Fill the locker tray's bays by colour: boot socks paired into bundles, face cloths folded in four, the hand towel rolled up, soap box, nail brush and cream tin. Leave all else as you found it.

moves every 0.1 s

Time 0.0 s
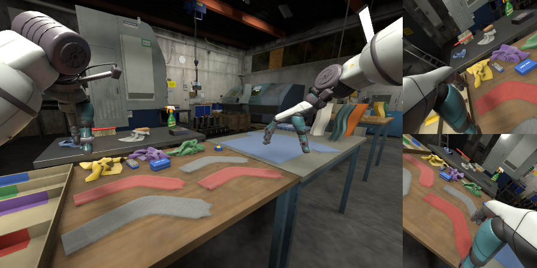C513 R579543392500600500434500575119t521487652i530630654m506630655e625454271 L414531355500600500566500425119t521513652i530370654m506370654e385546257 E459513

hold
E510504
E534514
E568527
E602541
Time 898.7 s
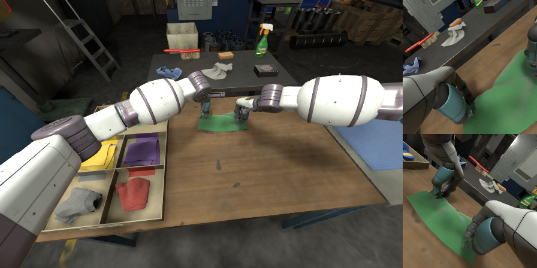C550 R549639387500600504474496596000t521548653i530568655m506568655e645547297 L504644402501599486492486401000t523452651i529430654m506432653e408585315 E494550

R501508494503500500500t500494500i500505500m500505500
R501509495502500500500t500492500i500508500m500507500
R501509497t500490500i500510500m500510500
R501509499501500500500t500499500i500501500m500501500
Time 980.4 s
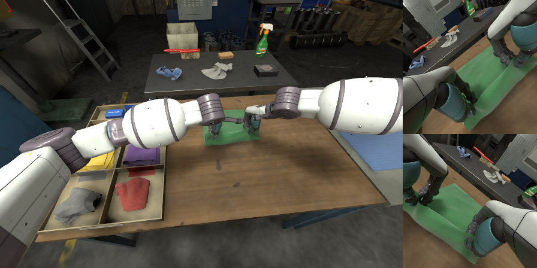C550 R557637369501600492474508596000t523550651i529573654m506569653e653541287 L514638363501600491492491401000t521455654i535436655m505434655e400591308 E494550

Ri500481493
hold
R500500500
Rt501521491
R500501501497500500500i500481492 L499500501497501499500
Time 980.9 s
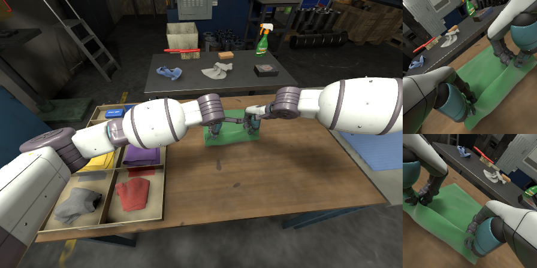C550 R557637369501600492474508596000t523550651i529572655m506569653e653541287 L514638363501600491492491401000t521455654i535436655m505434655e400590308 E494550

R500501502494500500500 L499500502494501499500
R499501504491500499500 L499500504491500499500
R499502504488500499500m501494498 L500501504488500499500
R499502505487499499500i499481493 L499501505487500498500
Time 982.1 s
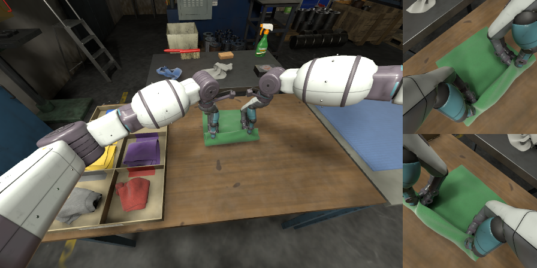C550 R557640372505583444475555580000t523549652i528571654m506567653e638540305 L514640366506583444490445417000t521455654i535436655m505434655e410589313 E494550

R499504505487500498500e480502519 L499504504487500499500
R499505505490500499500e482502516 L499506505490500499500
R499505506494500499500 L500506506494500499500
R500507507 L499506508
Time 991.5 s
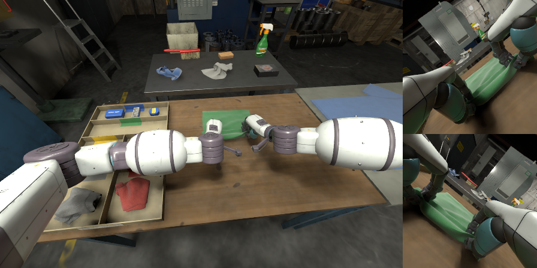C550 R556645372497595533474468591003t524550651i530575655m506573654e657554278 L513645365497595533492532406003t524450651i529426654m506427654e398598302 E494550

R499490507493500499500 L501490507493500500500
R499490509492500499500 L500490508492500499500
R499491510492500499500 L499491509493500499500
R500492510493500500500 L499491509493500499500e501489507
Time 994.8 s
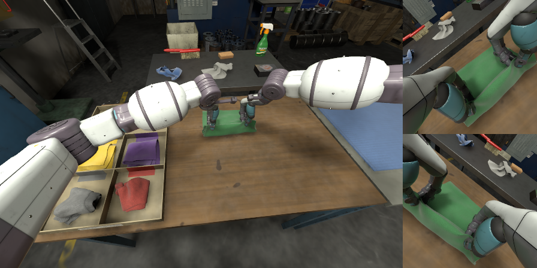C551 R555638384503596473474527593003t524548652i529572655m506570653e642537301 L512638377503596472492473404003t524452652i529428654m506429654e405586313 E494550

R499501505486500498500 L499500505487500499500i500518493
R500504504486500498500 L499503504486500499500m501507497
R500504505486500499500t501525490i500481493 L500504505486500499500
R500503506487500499500 L500503505486500498500
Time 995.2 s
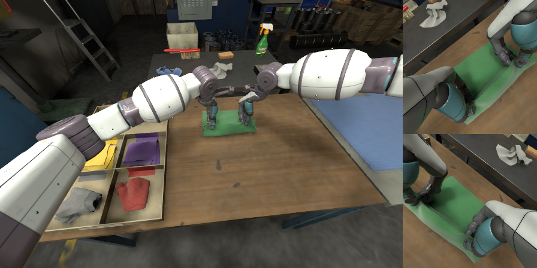C550 R556639385504589455474544586003t524547653i530571655m506569653e635537308 L512639379504589454491455411003t524452652i529428654m506430654e410585315 E494550

R500504505486500498500 L500504505486500498500m500507497
R500504504486500498500t501527489m500493497 L500504505487500499500i500518493
R500504505486500498500 L500504505487500499500
R500505506487500499500m500493497 L500504505487500499500
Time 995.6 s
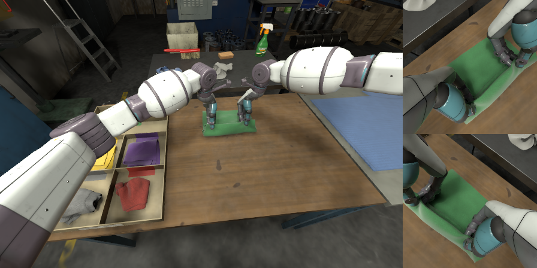C551 R556640386506580441476559577003t524546653i531571655m506569653e627540315 L512640380506580440490441420002t524452652i529429654m506430653e418585317 E494550

R499506507491500499500 L499506506490500499500
R499506507495500499500i498482493 L499506506495500500500
R500506508497500499500e487502509 L498507507498500500500
R499506508 L498507508
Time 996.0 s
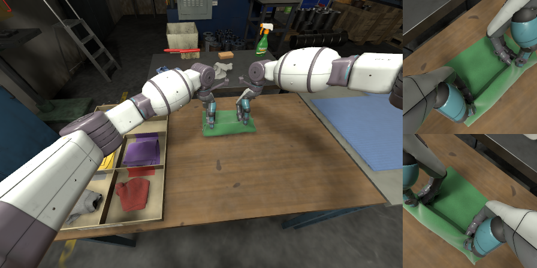C550 R555642389506574433476567571003t524546653i529570655m505568653e620542320 L512642382506573432489433426002t524452652i529429654m506430653e423585319 E494550

R500507509t501528489 L498507508
R500506507 L499505507500500500500
R501504504
Rm501493497
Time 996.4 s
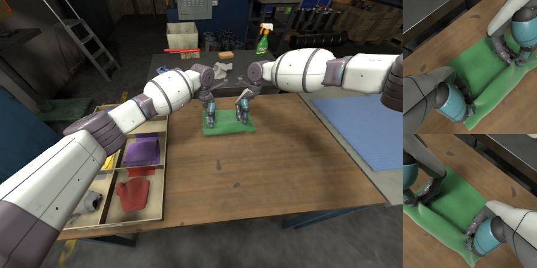C551 R555644391506574433476567571003t524546653i529571655m505568653e618543322 L512644384506573432489433427002t524452652i529429654m506431653e425585319 E494550

Ri500481492
hold
hold
R500500501503500500500t501526490i500483493m500494498 L500500501503500501500t500479492i500515495m501505498e495496500
R500499500506500501500t499515495i501490496m500498499 L500499501506500501500t500481493i501514495m501504498
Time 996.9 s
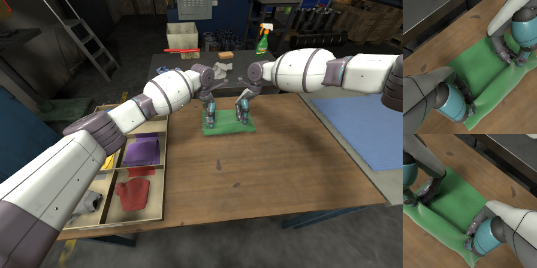C551 R555644391506574434476566571003t524546653i529571655m506568653e618543321 L512644384506574433490434426002t524453652i529429654m506431653e424585319 E494550

R500498500511500501500t498502499i501499499m500503501 L500498501511500501500t499486495i501510497m500503499
R499498500514499501500t498498500i501501500m500504501 L500499500514500501500t498496499i500503499m500499500
R498498500515499502500t497494500i500503500m500506501 L500498500515500501500t497506500i500496500m500494501
R498498500516500502500t497497500i500500499m500503500 L500498501515500502500t497504500i500498500m500498500
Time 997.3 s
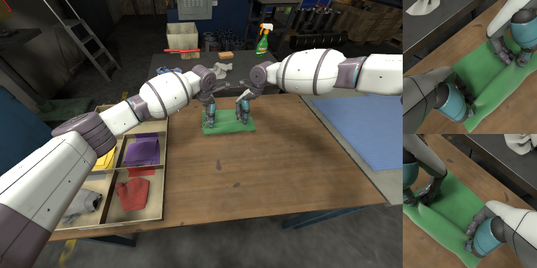C550 R555644392506585447475552581010t523542653i530574655m506573655e625541317 L512644386505585447491448415007t524455653i530427655m506427654e418585318 E494550

R499498501516500502500t497495500i500504500m500505500e519492485 L501499502516500502500t497507500i500496500m500496500
R499498501516500502500t498498500i500501500m500501500 L501499502516500501500m500498500
R500498502516500502500t499495500i500504500m500504500 L500499501516500501500t498507500i500495500m500495500
R500499501516500502500t500497500i500501500m500501500 L499500501515500502500t499504500i500498500m500498500
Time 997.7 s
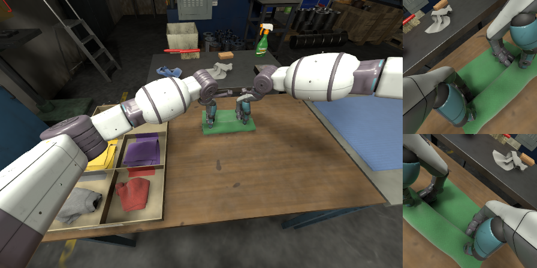C550 R554644394504594467474532591018t520538653i530576655m505577655e633539311 L511644387503595467492468406019t521463653i530423655m506423654e411586315 E494550

R500496500516500502500t500494499i500504500m500504500 L501496499515500502500t499506500i500496500m500496500e486500496
R501494497515500502500t500498499i500502500m500501500e518499483 L500493498515500501500i500498500m500498500e485498496
R502491495514500502500t500495499i500505500m500504500 L500490494515500501500t500506500i500495500m500495500
R500487494513500501500t500497500i500503500 L500487492513500501500t501500500i500498500m500497500
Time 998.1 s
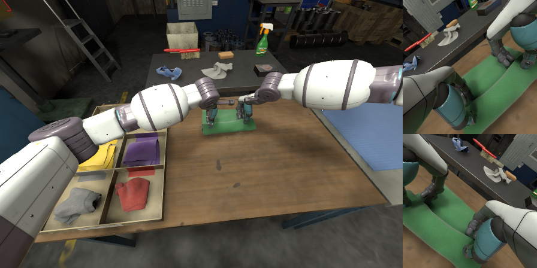C551 R554641394502599488473512596027t520533653i530580655m505580655e640538304 L512641387501599488492488401029t520469653i530419655m506419654e406585313 E494550

R500488488509500501500t501496500i500505500m500506500 L501488487509500501500t501502500i500495500m500495500
R500489484506500501500t501500501i500503500m500503500 L502489484506500501500t501500500i500498500m500498500
R502493481505500501500t501497501i500505500m500505500 L503493482505500501500t501504500i500495500m500495500
R502498479505500501500t500499500i500502500m500502500 L503497481505500501500t500501500i500498500m500498500
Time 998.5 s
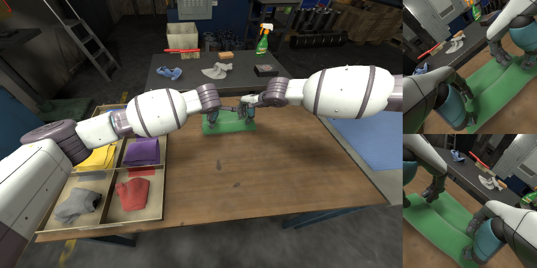C551 R555637389500600499473501596035t521530653i530585655m505585655e646540297 L512637382500600500493500400035t521470653i530415655m506414654e402586311 E494550

R502502481505500500500t500496500i500505500m500505500 L502501483504501501500t500504500i500496500m500496500
R502502485504500500500t500493500i500507500m500507500e508502489 L501501487503500500500t500506500i500493500m500494500
Rt500491500i500510500m500510500 L500501493502500500500t500510500i500490500m500491500
R500501498t500492500i500508500m500508500 Lt500509500i500492500m500492500
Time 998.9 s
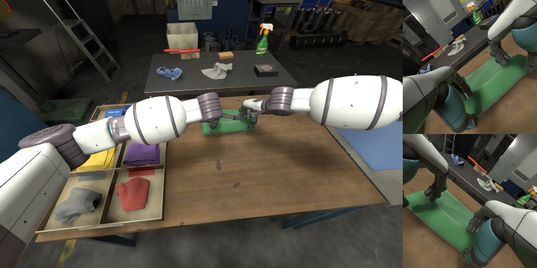C550 R555637383500600505473495596050t521523653i530594655m505594655e650541292 L513637377500600505492505400050t521477653i530406655m506407654e400588310 E494550

Lm500495500
Li500498500
L500500500m500499500
R500501499501500500500 L500502499501500500500
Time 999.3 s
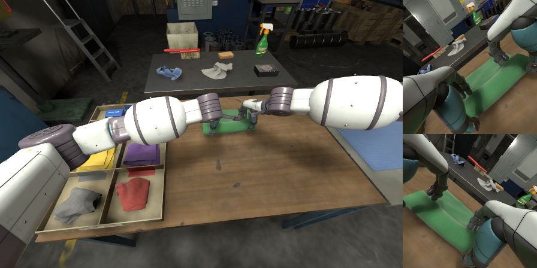C551 R555638383500600505473495596059t521518653i530598655m505598655e650541292 L513637376500600505492505400060t521482653i530402655m506402654e400588309 E494550

R501504498503500501500 L500504498503500501500
R501508497506500501500t500501500i500499500m500499500 L500509498506500501500t500498500i500501500m500501500e498504498
R501510495509500501500 L500512498509500501500t501494500i500504500m500502500e496507495
R501511495510500501500t501502500 L499514497509500501500t500499500i500501500m500501500e497509494
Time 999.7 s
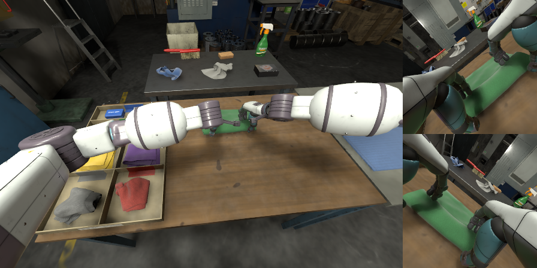C551 R556640382499599512473488596058t521519653i530597655m505598655e651544289 L512640376498599512492512401057t521480653i530403655m506403654e400590308 E494550

R500509495509500501500t501506500i500497500m500499500 L500511497508500501500t500495500i500503500m500502500
R500509497506500501500t500501500i500499500m500498500 L500509498506500500500t500500501i500501500
R500508499t500502500i500498500 L501509499t500498500i500502500m500501500
R501507501t500505499i500495499m500496499 L500508500501500500500t500501500m500501500
